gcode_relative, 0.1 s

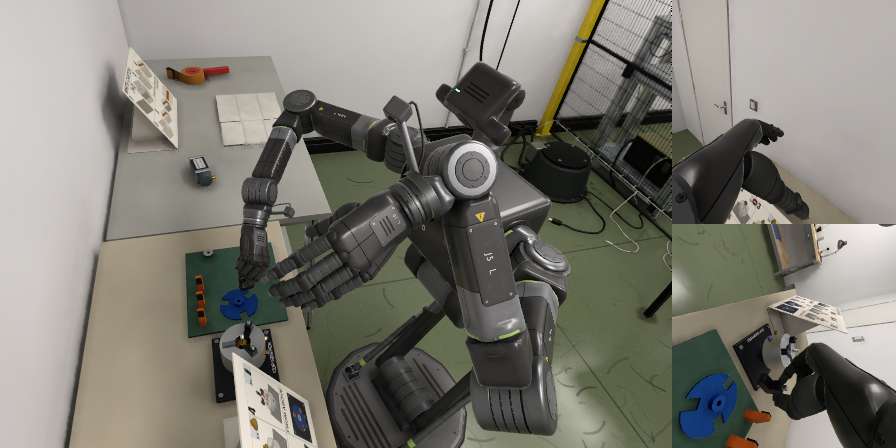R 468 -191 949, 54 3 -84, -2 100 2, 4, tips 15 34 124, 16 60 124, 7 45 63, -10 42 56, -22 41 51. L 498 187 1420, 60 -48 -64, -73 -66 -20, 96, tips 15 12 123, 21 -106 124, 4 -106 125, -13 -107 122, -28 -104 102. Base. Camera 653 534 1818, -38 -63 -67, -89 46 7

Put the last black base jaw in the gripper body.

T1 G91 G1 X13.1 Y19.7 Z7.8 A0.1 B-0.4 C-1.3 S0.0
